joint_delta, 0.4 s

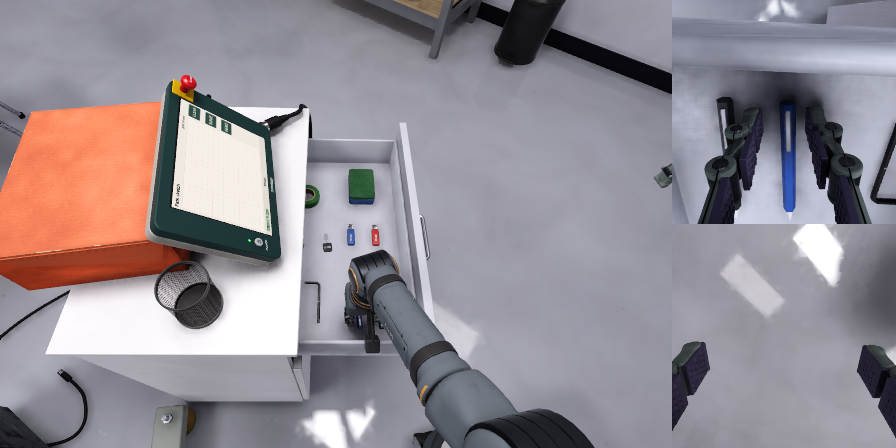R joints 24 0 88 0 -112 0, 531 -216 289, 0 0 -100, 0 100 0, 106. L joints 14 16 49 18 -64 -16, 440 367 19, 0 0 -100, 6 100 0, 33. Torso joints 727. Camera 208 475 789, 52 -10 -85, -13 -99 3

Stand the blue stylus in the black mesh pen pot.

R500500499500500500501 L503499496499500499467
